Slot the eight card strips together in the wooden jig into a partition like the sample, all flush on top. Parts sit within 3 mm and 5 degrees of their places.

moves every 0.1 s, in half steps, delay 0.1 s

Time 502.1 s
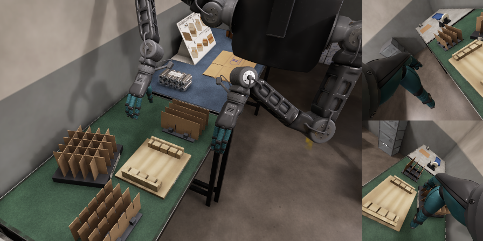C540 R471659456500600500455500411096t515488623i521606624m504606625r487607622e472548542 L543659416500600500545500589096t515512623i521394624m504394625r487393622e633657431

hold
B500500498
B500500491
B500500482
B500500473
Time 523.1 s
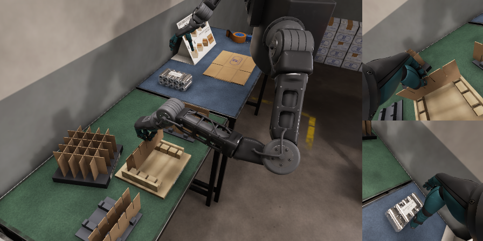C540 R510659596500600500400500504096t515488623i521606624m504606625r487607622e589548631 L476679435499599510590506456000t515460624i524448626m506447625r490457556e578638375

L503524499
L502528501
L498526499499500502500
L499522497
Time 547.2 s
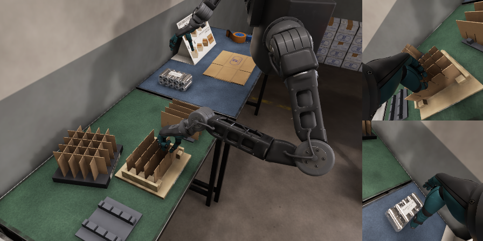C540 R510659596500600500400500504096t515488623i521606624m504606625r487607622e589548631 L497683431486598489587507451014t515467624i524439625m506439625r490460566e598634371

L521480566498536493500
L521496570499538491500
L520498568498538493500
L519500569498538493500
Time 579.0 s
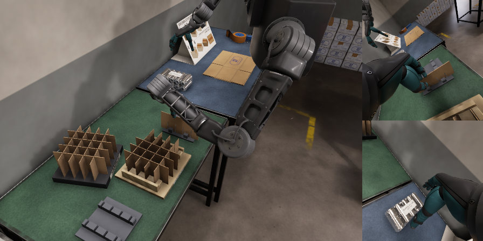C540 R510659596500600500400500504096t515488623i521606624m504606625r487607622e589547631 L506682480501600500454500411014t515468624i523439625m506439625r490460566e551644396

L518522535500498500500
L510520514500498500500
L503514503
hold
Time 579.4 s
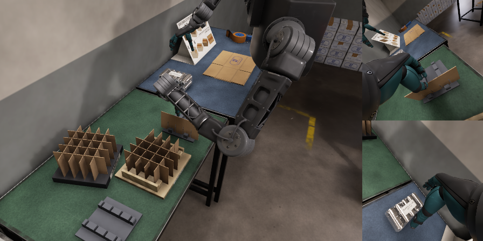C540 R510659596500600500400500504096t515488623i521606624m504606625r487607622e589548631 L508686485500600500455500411014t515468624i523439625m506439625r490460566e552646398

hold
hold
L500510500
L501524503
L501536503
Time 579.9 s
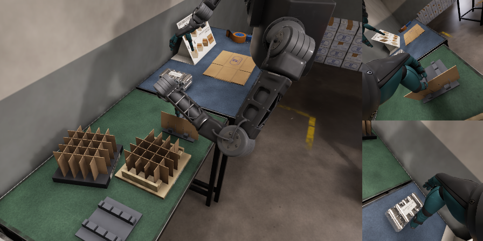C540 R510659596500600500400500504096t515488623i521606624m504606625r487607622e589548631 L508688485500600500455500411014t515468624i523439625m506439625r490460566e552647399

L501540503t500496500i501505500m500505500
L500530500
L500518500i500506500m500505500
Lt500497501i500506500m500505500
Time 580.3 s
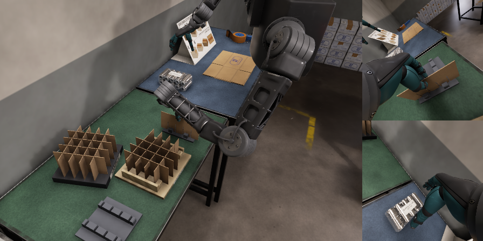C540 R510659596500600500400500504096t515488623i521606624m504606625r487607622e589548631 L508695485501600500455500411006t515464624i524443626m506444625r490460566e553648400

Lt500497501i500506500m500505500
Lt500496500
Lm500500499
Lt501494498i499503499m500502499
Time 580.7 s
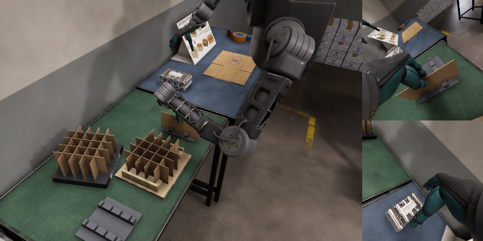C540 R510659596500600500400500504096t515488623i521606624m504606625r487607622e589548631 L508695485500600500455500411000t515463625i524448626m506448626r490460566e553648400

L498494499t501490497i498505498m500504498r500500497
L500486500t501488495i498507497m500506497
L500474500r500500497
L500464500t501488496r500500497
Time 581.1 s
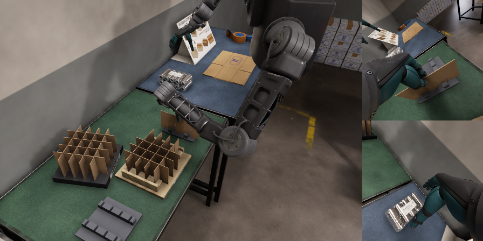C540 R510659596500600500400500504096t515488623i521606624m504606625r487607622e589548631 L508693485500600500455500411000t515461624i524449626m506449625r490460563e553648399

L498450499m499505498
L498438499r500500497
L501424498500500500500
L499414496t502488496r500499497
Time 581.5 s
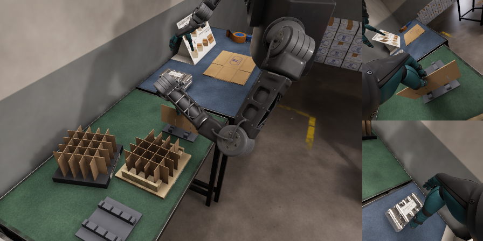C540 R510659596500600500400500504096t515488623i521606624m504606625r487607622e589548631 L508679485500600500455500411000t514461624i524449625m506448625r490460559e550645398

L491408482
L482410467501500498500
L469432441503500499500r500499498
L459460421503500497500
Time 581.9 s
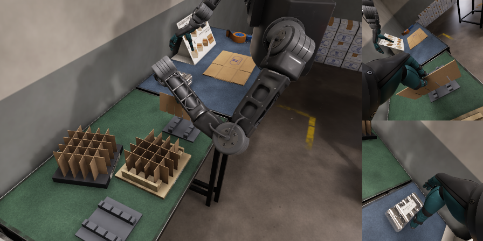C540 R510659596500600500400500504096t515488623i521606624m504606625r487607622e589548631 L505662480500600501455501411000t515461624i524449625m506448625r490459557e546640394

L454484409503500497500
L451498406503500497500
L452504404503500497500
L454508409503500499500
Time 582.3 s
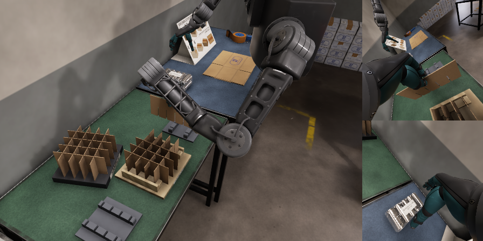C540 R510659596500600500400500504096t515488623i521606624m504606625r487607622e589548631 L495659461502600504455504411000t515461624i524449625m506448625r490458556e547634385

L466520430503500499500
L479530455
L490528480
L496518494
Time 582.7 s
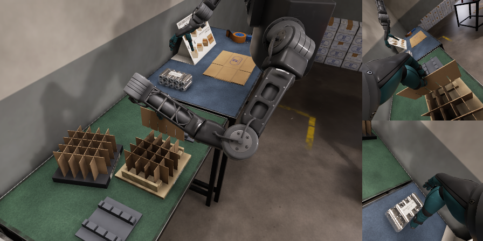C540 R510659596500600500400500504096t515488623i521606624m504606625r487607622e589548631 L489664447503600506455506411000t515461624i524449625m506448625r490458556e549633382

L497508501
L499504502
hold
hold
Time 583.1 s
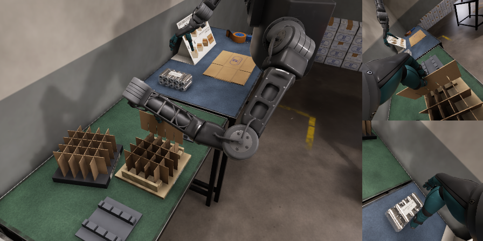C540 R510659596500600500400500504096t515488623i521606624m504606625r487607622e589548631 L488665447503600505455506411000t515461624i524449625m506448625r490458556e549633383

hold
L502506501501496503500
L504514501503492505500
L504522499
L500526500501496503500
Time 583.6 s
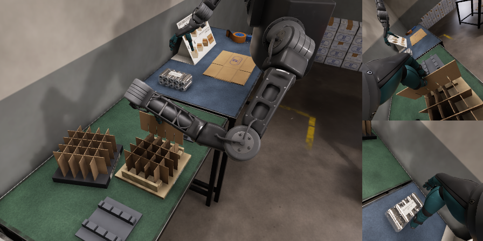C540 R510659596500600500400500504096t515488623i521606624m504606625r487607622e589548631 L489667447501600506458506409000t515461624i524449625m506448625r490458556e552634382

L497538501
L500548500500500500500
L502548501
L502542501
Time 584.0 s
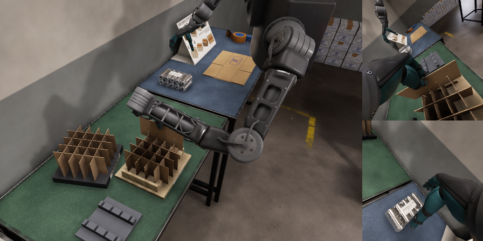C540 R510659596500600500400500504096t515488623i521606624m504606625r487607622e589548631 L489677447500600507459506409000t515461624i524449625m506448625r490458556e553636383

L500532500
L500524500
L500518500
L500514500
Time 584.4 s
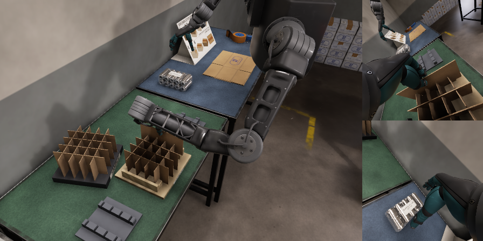C540 R510659596500600500400500504096t515488623i521606624m504606625r487607622e589548631 L489683447500600507459506409000t515461624i524449625m506448625r490458556e554638384

hold
L500502500
hold
hold
L500520500
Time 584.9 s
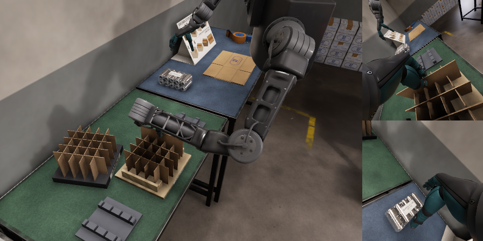C540 R510659596500600500400500504096t515488623i521606624m504606625r487607622e589548631 L489684447500600507459506409000t515461624i524449625m506448625r490458556e554638384

L500538500
L502542501
L500536500
L498524499
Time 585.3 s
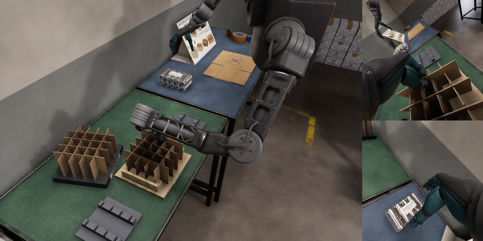C540 R510659596500600500400500504096t515488623i521606624m504606625r487607622e589548631 L489691447500600507459506409000t515461624i524449625m506448625r490458556e555640386

L500514500
L500506500
hold
hold
